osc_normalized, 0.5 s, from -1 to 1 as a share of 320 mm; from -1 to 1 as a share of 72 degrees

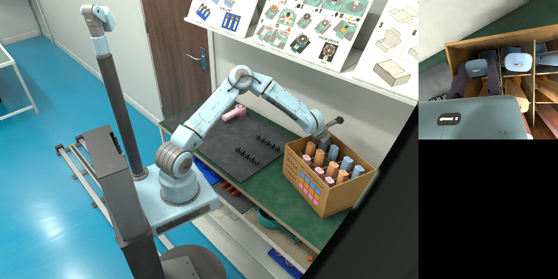R 718 -122 163, 60 0 -80, -2 -100 -2, 35. Base. Camera -178 -881 1085, 32 71 -63, 89 -46 -7

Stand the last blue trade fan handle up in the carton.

[0.003, 0.003, -0.015, -0.003, 0.000, 0.000, 0.99, 0.000, 0.000, 0.000]
